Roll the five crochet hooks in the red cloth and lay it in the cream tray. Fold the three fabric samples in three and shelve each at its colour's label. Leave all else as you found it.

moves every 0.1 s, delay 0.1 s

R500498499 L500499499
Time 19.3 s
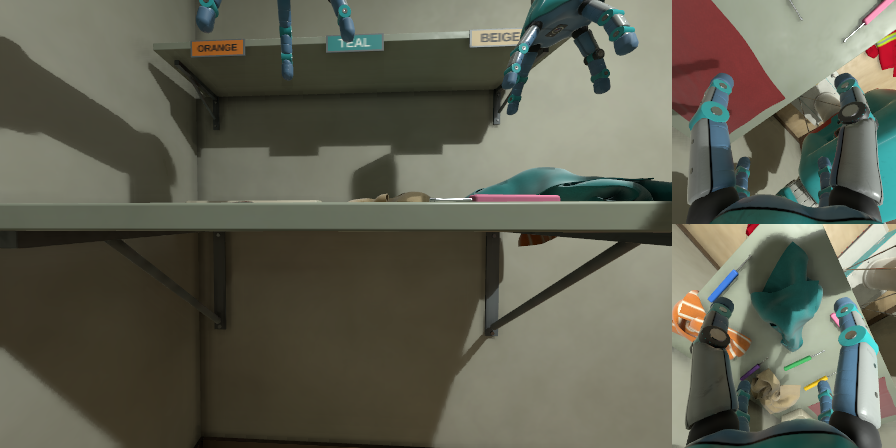C501 R578448329500600500400500491126t500427623i572500623m500572623r428500623e615429277 L484446307500600500600500509126t500573623i573500623m500427623r427500623e423427286 E495501

R500497499 L500497499
R500495499e500497499 L500494499e500496499
R500491498e500493498 L500491498e500492498
R500487498501500500500e500489498 L500488497501500500500e500489497
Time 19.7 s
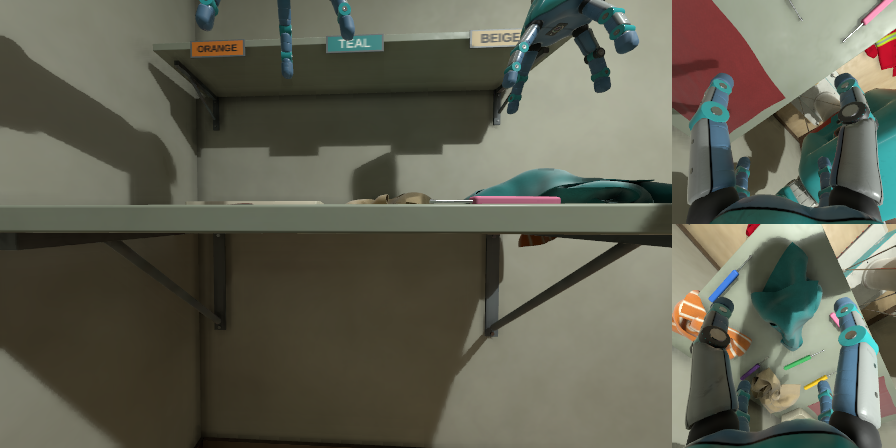C501 R578448329500600500400500491126t500427623i572500623m500572623r428500623e615429276 L484446307500600500600500509126t500573623i573500623m500427623r427500623e424427286 E495501

R500485498e499487498 L500486498e501487496
R500482498e498483497 L501482499e502484495
R500479498e498481498 L500479499e502481495
R500476499e497479498 L500476498e502478494
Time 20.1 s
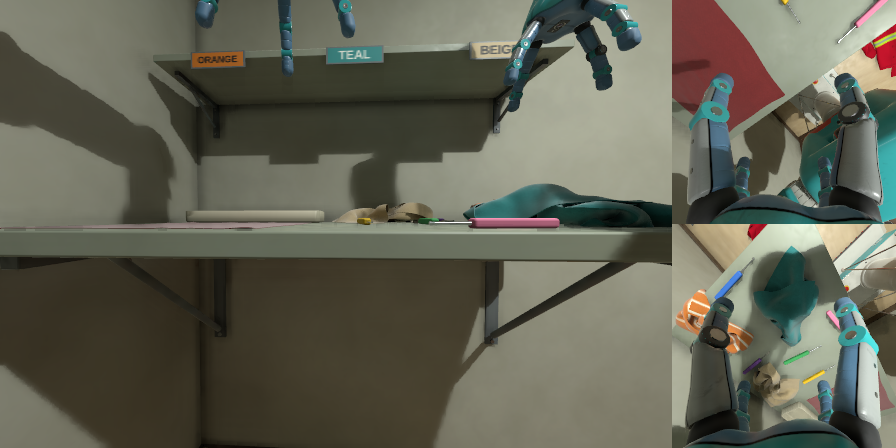C501 R578447328500600500400500491126t500427623i572500623m500572623r428500623e615429275 L484445306500600501600500509126t500573623i573500623m500427623r427500623e424427284 E495501

R500474499e496478499 L500474498e503478494
R500473499e496478498 L500473499e504478494
R500475499e497478498 L500475500e503478494
R500477499e498478498 L500477499e502478494
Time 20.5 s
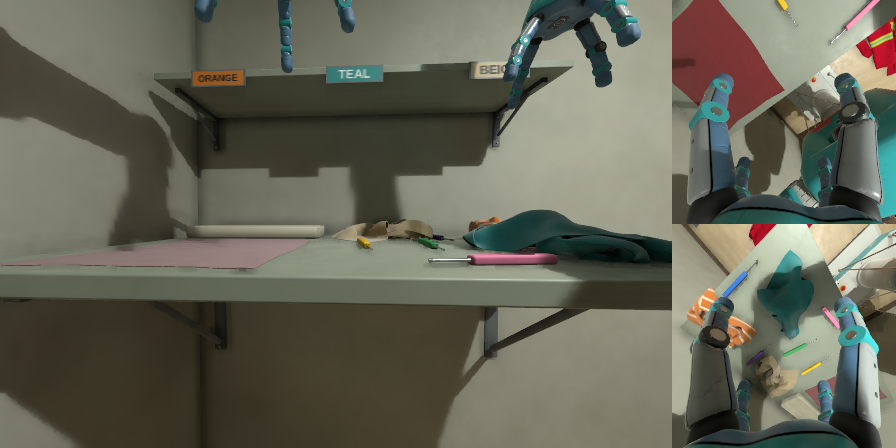C501 R578446328500600501400500491126t500427623i572500623m500572623r428500623e613429275 L484444306500600500600500509126t500573623i573500623m500427623r427500623e426427281 E495501

R500478499e498479498 L500478499e501479495
R500478499e498480498 L500478499e502479495
R500478499e498480498 L500478499e502479495
R500477499e498479498 L501477499e502479496
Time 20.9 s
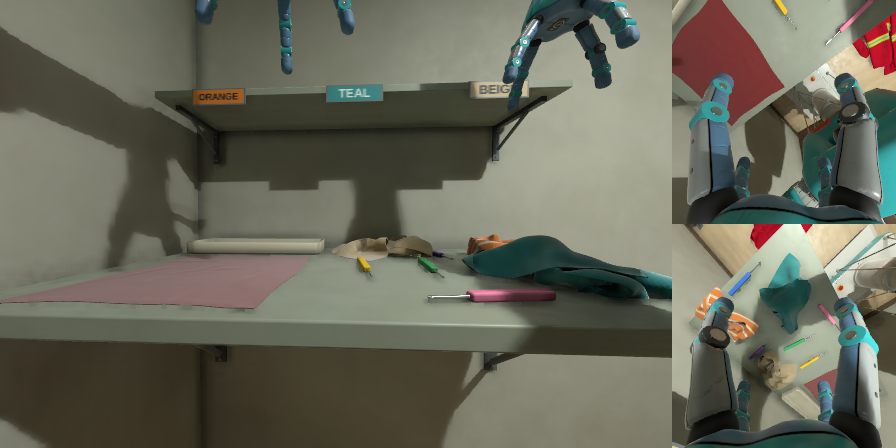C501 R578446328500600501400500491126t500427623i572500623m500572623r428500623e612430274 L484445306500600500600500509126t500573623i573500623m500427623r427500623e426427279 E495501

R500477499e498479498 L500477499e502479496
R500478499e499479498 L500478499e501479496
R500478499e499479498 L500479499e501479496
R500476500e498478498 L500477500e502478496
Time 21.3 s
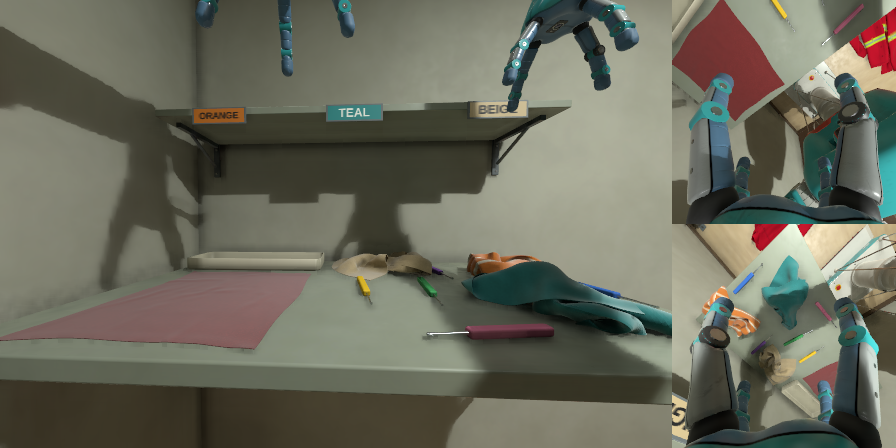C501 R578447329500600500400500491126t500427623i572500623m500572623r428500623e611430274 L484445307500600500600500509126t500573623i573500623m500427623r427500623e427428278 E495501

R500476499e497478498 L500475499e502478496
R500477499e498479498 L500477499e502479496
R500479499e499480499 L500479499e501480497
R500478500e498479499 L500478500e502479497
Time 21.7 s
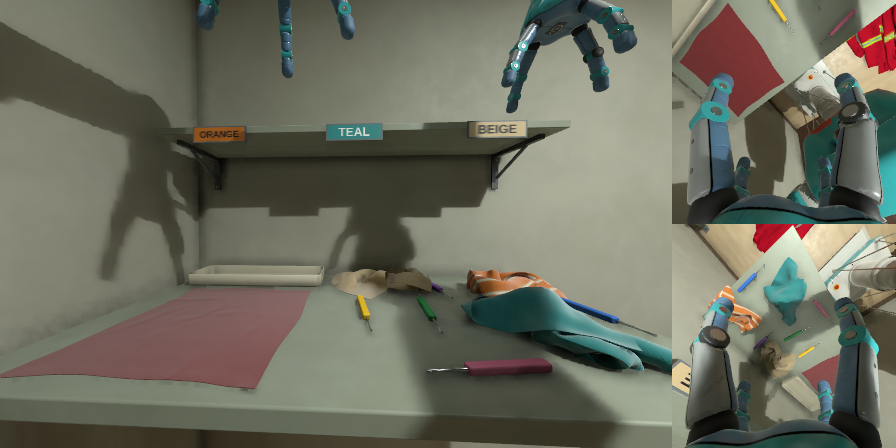C501 R578448329500600501400500491126t500427623i572500623m500572623r428500623e609430273 L484446307500600500600500509126t500573623i573500623m500427623r427500623e428428276 E495501

R500477499e498479499 L500477499e502478496
R500476499e498479498 L500477499e502479496
R500477499e498479499 L500477499e502479497
R500479499e499480499 L500478499e501480497
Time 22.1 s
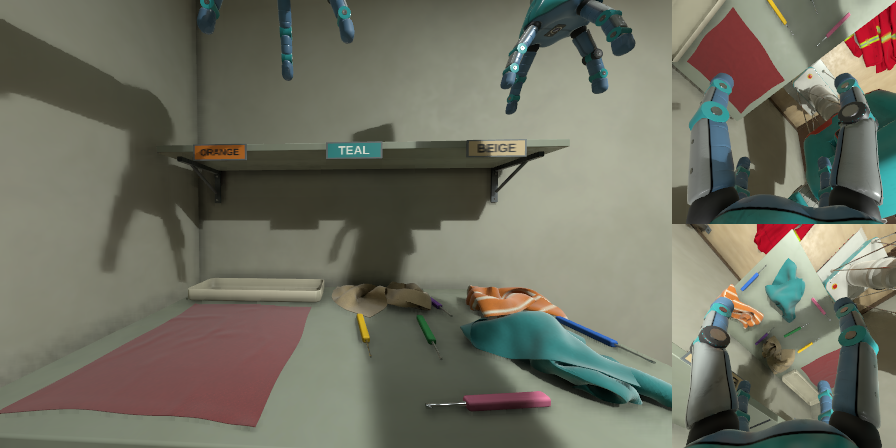C501 R578448329500600501400500491126t500427623i572500623m500572623r428500623e608431273 L484446307500600500600500509126t500573623i573500623m500427623r427500623e429428275 E495501

R501479499e499480499 L500479499e501480498
R501477499e498479499 L500478499e502480497
R500478499e498480500 L500478499e502480498
R499478499e498480500 L500478499e502480498
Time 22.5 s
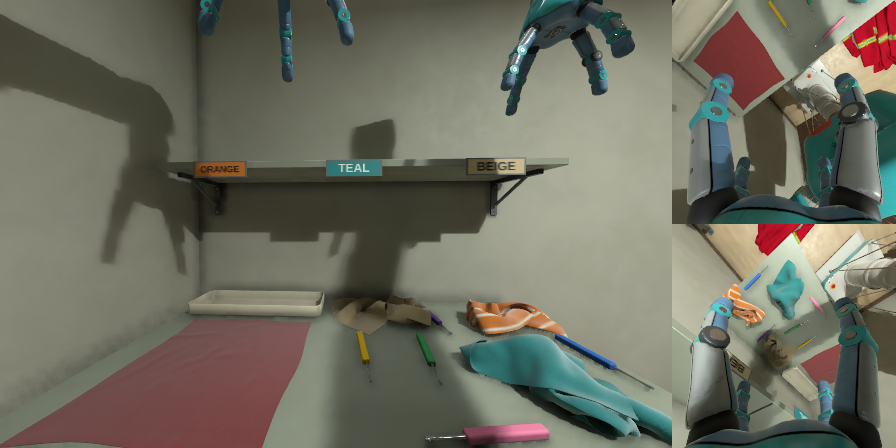C501 R578448329500600500400500491126t500427623i572500623m500572623r428500623e608431273 L484447308500600500600500509126t500573623i573500623m500427623r427500623e430429274 E495501

R500479500e498480500 L500479499e501480498
R500480499e499481499 L500480499e501481498
R500479499e499481500 L500479499e502481498
R500478499e498480500 L500478499e502480498
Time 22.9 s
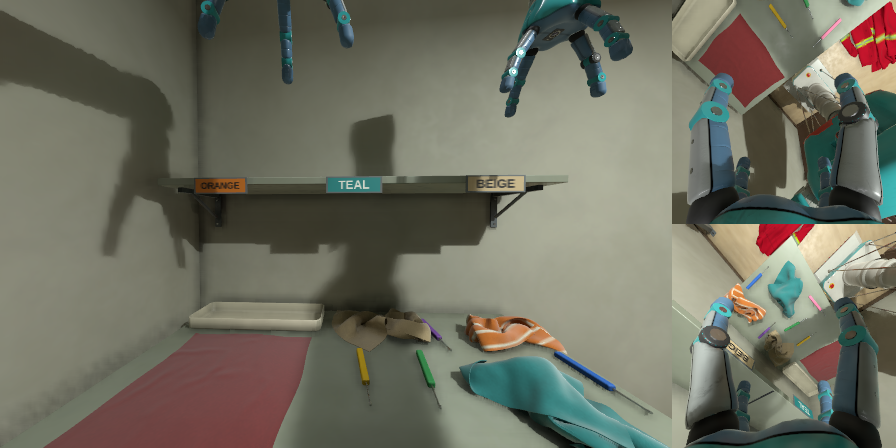C501 R578449330500600500400500491126t500427623i572500623m500572623r428500623e607431273 L484447308500600500600500509126t500573623i573500623m500427623r427500623e430429273 E495501

R500480499e499481500 L500480499e501481499
R500481499e500481500 L500481499e501481499
R500479499e499480500 L500479500e502481499
R500478499e498480500 L500478500e502480499
